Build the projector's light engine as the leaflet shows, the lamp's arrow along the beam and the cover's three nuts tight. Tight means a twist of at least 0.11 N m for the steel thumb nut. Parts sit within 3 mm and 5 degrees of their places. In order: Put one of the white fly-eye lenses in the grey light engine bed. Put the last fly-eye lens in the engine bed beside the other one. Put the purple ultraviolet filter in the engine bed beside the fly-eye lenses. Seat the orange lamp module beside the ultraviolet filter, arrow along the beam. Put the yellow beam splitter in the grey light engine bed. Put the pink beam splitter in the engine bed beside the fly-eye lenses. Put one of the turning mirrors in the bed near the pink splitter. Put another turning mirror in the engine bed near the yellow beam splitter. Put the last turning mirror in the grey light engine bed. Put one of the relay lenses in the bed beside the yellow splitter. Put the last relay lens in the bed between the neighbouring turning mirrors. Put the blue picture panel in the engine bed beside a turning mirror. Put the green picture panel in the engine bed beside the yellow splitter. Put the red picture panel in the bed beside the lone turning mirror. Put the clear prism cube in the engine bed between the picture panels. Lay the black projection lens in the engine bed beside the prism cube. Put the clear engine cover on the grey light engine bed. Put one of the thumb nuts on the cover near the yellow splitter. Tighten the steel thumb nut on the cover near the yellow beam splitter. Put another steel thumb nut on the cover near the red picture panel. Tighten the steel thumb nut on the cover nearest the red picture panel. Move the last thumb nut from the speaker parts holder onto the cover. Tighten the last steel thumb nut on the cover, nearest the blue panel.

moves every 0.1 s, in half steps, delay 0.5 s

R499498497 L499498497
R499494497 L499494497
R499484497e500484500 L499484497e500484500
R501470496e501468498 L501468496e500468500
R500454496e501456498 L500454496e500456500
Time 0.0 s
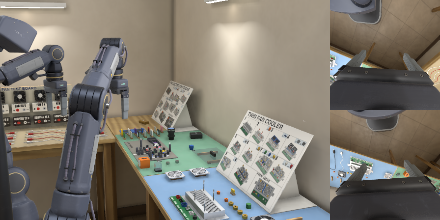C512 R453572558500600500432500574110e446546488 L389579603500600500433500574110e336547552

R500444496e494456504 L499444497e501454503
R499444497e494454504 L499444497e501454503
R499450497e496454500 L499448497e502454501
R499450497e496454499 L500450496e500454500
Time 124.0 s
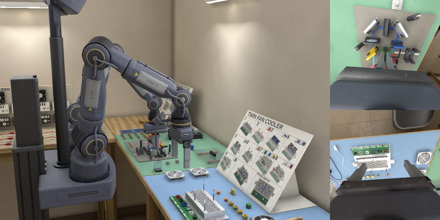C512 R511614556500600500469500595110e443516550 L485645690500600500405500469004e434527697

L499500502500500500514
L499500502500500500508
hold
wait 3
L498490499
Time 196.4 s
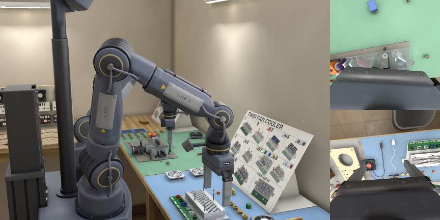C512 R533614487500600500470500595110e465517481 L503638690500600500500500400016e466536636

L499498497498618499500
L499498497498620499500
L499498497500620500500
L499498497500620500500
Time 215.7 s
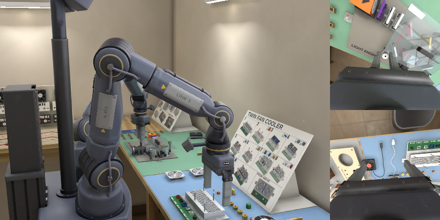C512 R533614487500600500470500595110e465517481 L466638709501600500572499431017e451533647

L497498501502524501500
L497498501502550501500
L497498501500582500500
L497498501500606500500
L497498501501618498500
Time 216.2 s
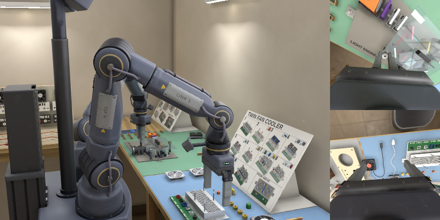C512 R533614487500600500470500595110e465517481 L466638709500600499574499433016e451534647

L497498501501620498500
L497498501500618500500
L497498501500620500500
L497498501501622498500
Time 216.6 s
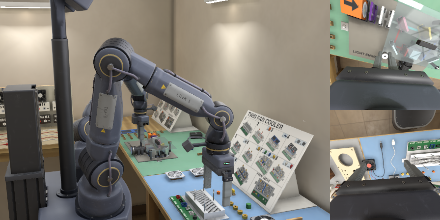C512 R533614487500600500470500595110e465517481 L466638709500600499541499409016e449533648

L498498499501620498500
L498498499502618501500
L498498499502618501500
L498498499500618500500
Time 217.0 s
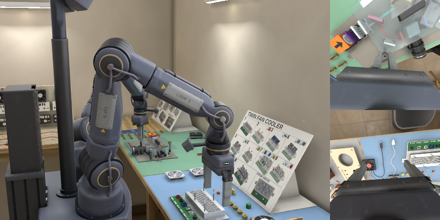C512 R533614487500600500470500595110e465517481 L466638709500600499460499409016e443533650

L496498499500618500500
L496498499500620500500
L496498499500618500500
L496498499500618500500
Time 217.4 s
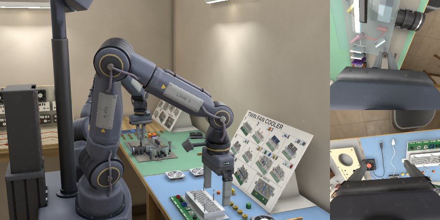C512 R533614487500600500470500595110e465517481 L466638709500600500402500481016e437533653

L496498499500618500500
L496498499500618500500e474506514
L496498499500618500500
L496498500500620500500
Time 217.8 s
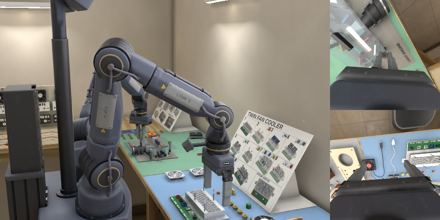C512 R533614487500600500470500595110e465517481 L466638709500600500414500551016e434533654

L496498500500616500500
L496498500500616500500
L496498500500612500500
L496498500500586500500
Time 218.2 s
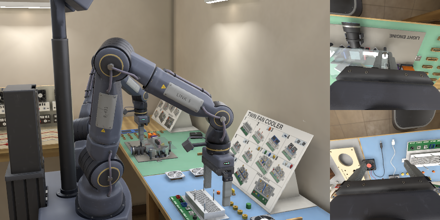C512 R533614487500600500470500595110e465517481 L466638709500600500492500600016e428534657

L496498500500558500500
L496498500500544500500
L496498500500538500500
L495498502500538500500
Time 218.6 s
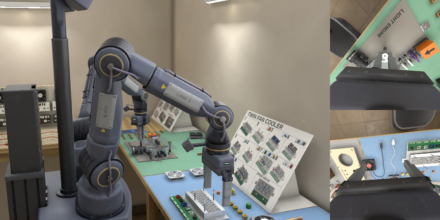C512 R533614487500600500470500595110e465517481 L466638708500600500561500579016e425535658

L495498502500544500500
L495498502503568499500
L497498503503594499514
L497498503502590501511
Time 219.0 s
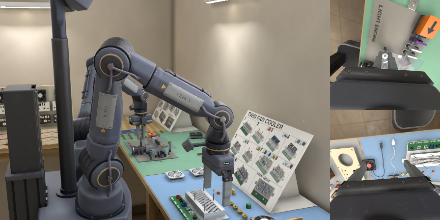C512 R533614487500600500470500595110e465517481 L466638708500600499590500544016e423536660

L497498501500568500500
L497498501500514500500
L498498499500464500500
L501498498500422500500
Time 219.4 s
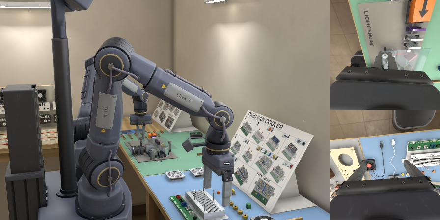C512 R533614487500600500470500595110e465517481 L466638708500600500600500508016e421536660

L499498497500396500500
L499498497500384500500
L499498497500382500500
L498498499500382500500
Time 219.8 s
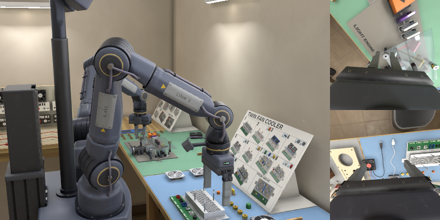C512 R533614487500600500470500595110e465517481 L465638709500600499597500476027e419537661

L498498499500382500500
L499498497500382500500
L499498497499382502500
L498498499499382502500
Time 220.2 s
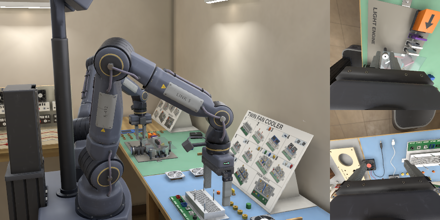C512 R533614487500600500470500595110e465517481 L465638709500600499588500547027e422536660

L500498500500380500500e515498495
L500500500500382500500
L499498497500380500500
L499498497500382500500
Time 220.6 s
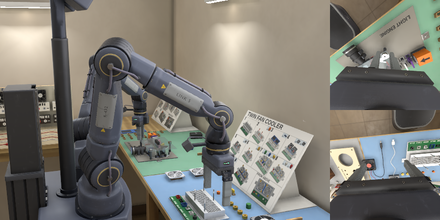C512 R533614487500600500470500595110e465517481 L465638709500600500514500599027e427534657

L499498497500382500500
L498500499500382500500
L498498499500382500500
L498498499500380500500
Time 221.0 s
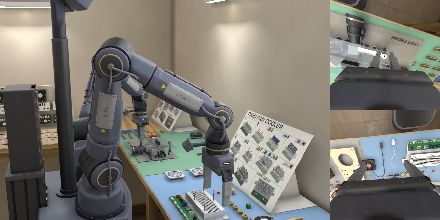C512 R533614487500600500470500595110e465517481 L465638709500600500443500582027e430534656

L499498497500380500500
L499498497500384500500
L498498499500384500500
L498498499500382500500
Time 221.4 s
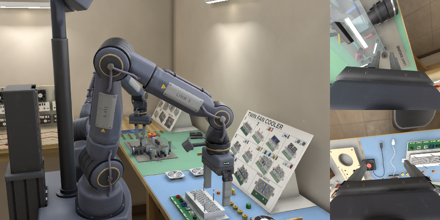C512 R533614487500600500470500595110e465517481 L465638709500600500400500503027e435533654

L500500500500380500500
L501498498500380500500
L498498499500380500500e522502491
L498498499500384500500
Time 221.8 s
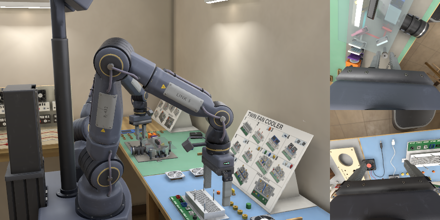C512 R533614487500600500470500595110e465517481 L465638709500600500424500435027e439532652

L498500499500386500473
L499498497500404500500
L499498497500430500500
L498498499500462500500
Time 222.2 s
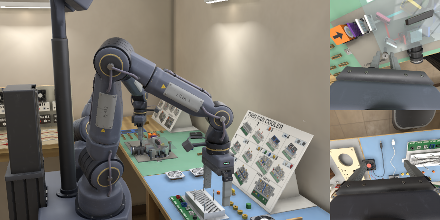C512 R533614487500600500470500595110e465517481 L465638709500600500509500400027e446533649

hold
hold
hold
hold
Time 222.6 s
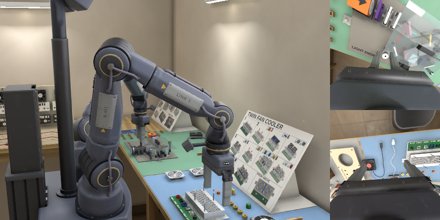C512 R533614487500600500470500595110e465517481 L465638709500600500566499425026e449533648

hold
L497498501502524501500
L497498501502550501500
L497500501500582500500
L497500501501606498500
L497500501501616498500
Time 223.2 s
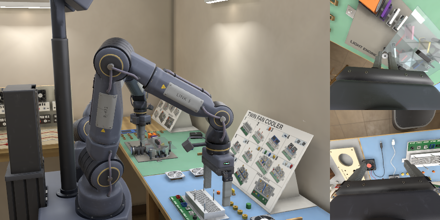C512 R533614487500600500470500595110e465517481 L466638708500600499574499433016e451533647

L497500501501620498500
L497500501500618500500
L498500499500620500500
L498500499500620500500
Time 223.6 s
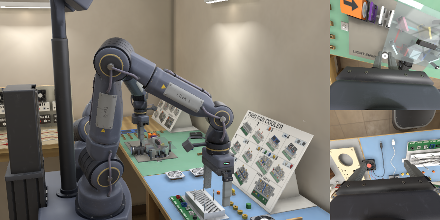C512 R533614487500600500470500595110e465517481 L465638709500600499541500409016e449533648

L498500499501618498500
L498500499501620498500
L498500499500618500500
L496500499502622501500
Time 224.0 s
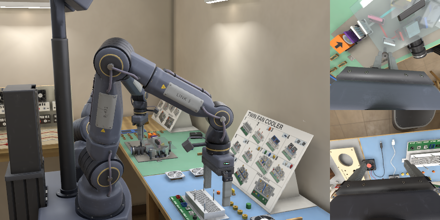C512 R533614487500600500470500595110e465517481 L465638709500600500449500414016e441532651

L496500499500620500500
L496498499500620500500
L496498499500618500500
L496498499500620500500
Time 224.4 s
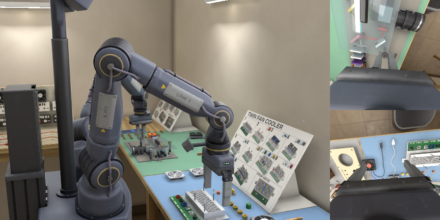C512 R533614487500600500470500595110e465517481 L466638709500600499402500480016e437533653

L496500499500618500500
L496500499500618500500
L496500500500616500500
L496500500500618500500
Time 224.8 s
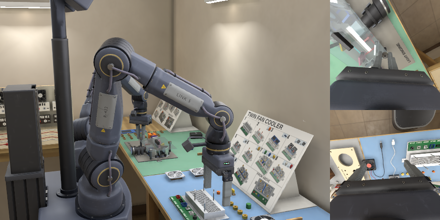C512 R533614487500600500470500595110e465517481 L466638709500600500414500551016e433533654

L497500501501618498500e474508512
L498500499501622498500
L498500499500620500500
L498500499502620501500
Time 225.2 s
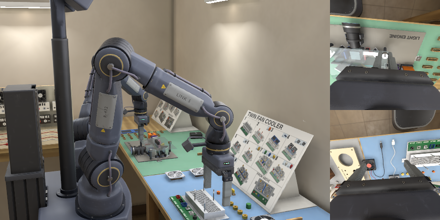C512 R533614487500600500470500595110e465517481 L465638709500600500491500600016e428534657

L498500499502618501500
L498500499500618500500
L496500499500614500515
L496500499500594500511
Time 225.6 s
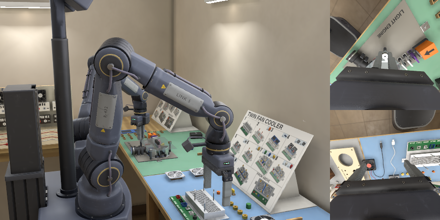C512 R533614487500600500470500595110e465517481 L465638709501600499561500580016e425535658

L496498499500566500500
L496498499500516500500
L498498499500466500500
L501498498500422500500
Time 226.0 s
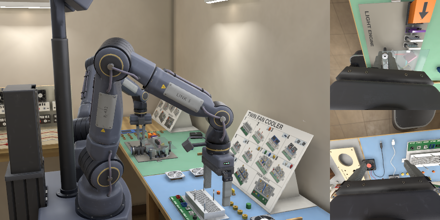C512 R533614487500600500470500595110e465517481 L466638709500600500600500508016e421536660

L501496498500394500500
L501496498500384500500
L500498500500380500500
L498500499500380500500
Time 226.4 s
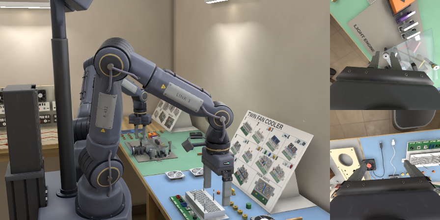C512 R533614487500600500470500595110e465517481 L465638709500600500597500476027e419537661

L498498499500382500500
L499498497500382500500
L499498497500380500500
L499498497500380500500e513496494
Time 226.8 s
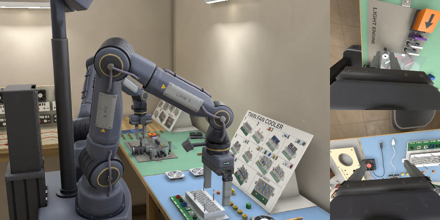C512 R533614487500600500470500595110e465517481 L465638709500600499588500547027e423536660

L498498499500382500500
L498498499500382500500
L499498497500380500500
L499498497499384502500
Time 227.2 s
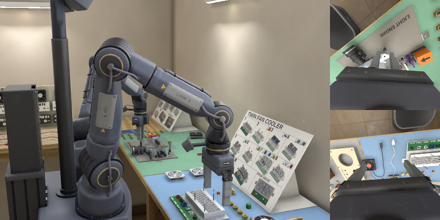C512 R533614487500600500470500595110e465517481 L465638709500600500524500597027e426534658

L498498499500384500500
L500500500500382500500
L499500497500380500500
L499498497500382500500
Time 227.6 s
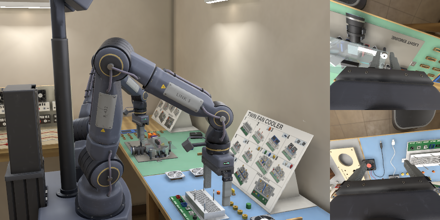C512 R533614487500600500470500595110e465517481 L465638709501600500443500582027e429533656

L498498499500380500500
L498498499500382500500
L498498499500382500500
L499498497500382500500
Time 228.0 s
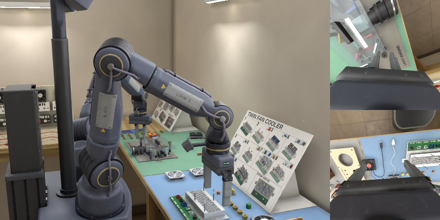C512 R533614487500600500470500595110e465517481 L465638709500600500401500513027e434533654

L501498498500382500500
L500498500500382500500
L498498499500380500500
L498500499500382500500e522502491
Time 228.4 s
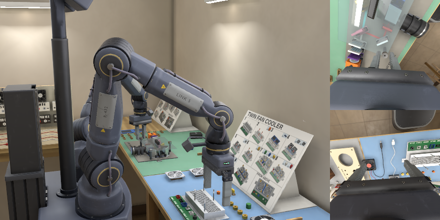C512 R533614487500600500470500595110e465517481 L465638709500600500424500435027e439532652

L499500497500384500473
L498498499500402500500
L498498499500430500500
L498498499500462500500
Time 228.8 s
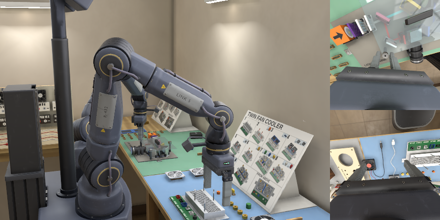C512 R533614487500600500470500595110e465517481 L465638709500600500498500400027e444532650

hold
hold
hold
hold
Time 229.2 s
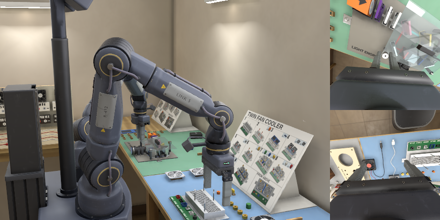C512 R533614487500600500470500595110e465517481 L466638709500600499566499425017e449533648

hold
L497498501502524501500
L497498501502550501500
L496498499500582500500
L496500499500604500500
L496500500500618500500
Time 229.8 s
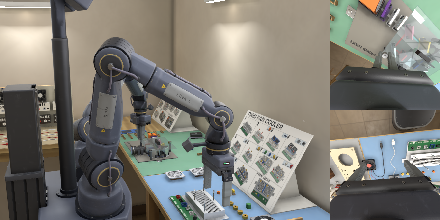C512 R533614487500600500470500595110e465517481 L466638709500600499574499433016e451533647

L496500500500618500500
L496500500500620500500
L496500500500620500500
L496500500500620500500
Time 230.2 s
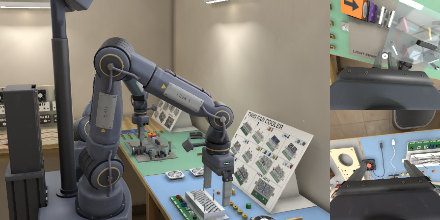C512 R533614487500600500470500595110e465517481 L466638709500600500531500405016e447533649

L496500500500620500500
L496500500500622500500
L496500500500620500500
L496500500500620500500
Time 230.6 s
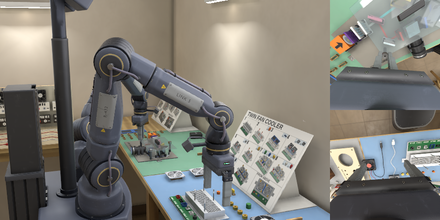C512 R533614487500600500470500595110e465517481 L466638709500600500459500409016e443532650

L497500501500620500500
L497498501500620500500
L497498501500620500500
L497498501501620498500
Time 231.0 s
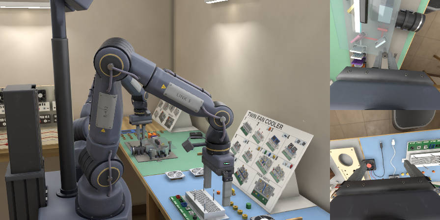C512 R533614487500600500470500595110e465517481 L466638709500600500405500470016e438532653

L497500501501620498500
L497500501501618498500
L497500501500620500500
L497500501500622500500
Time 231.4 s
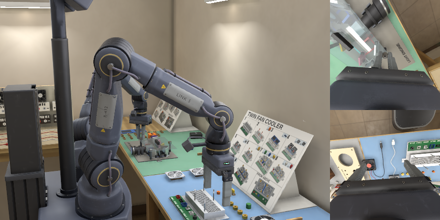C512 R533614487500600500470500595110e465517481 L466638709500600500414500550016e433533655

L497500501501620498500
L497498501501620498500e474508512
L497498501503622499500
L497498501502620501500
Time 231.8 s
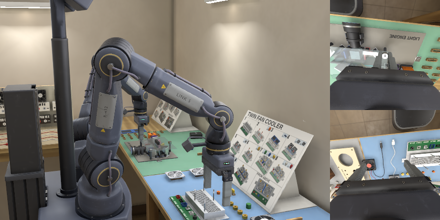C512 R533614487500600500470500595110e465517481 L466638709500600499480501598016e429534656

L497500501502618501500
L498500499501618498500
L496498499501616498515
L496498500501598498511
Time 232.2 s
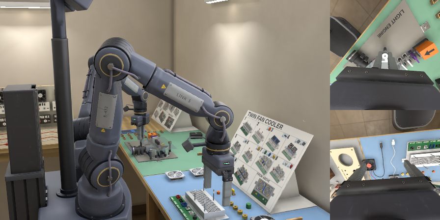C512 R533614487500600500470500595110e465517481 L466638709500600499560500580016e425535658

L496498500500566500500
L498498499500516500500
L501498498500466500500
L501498498500422500500
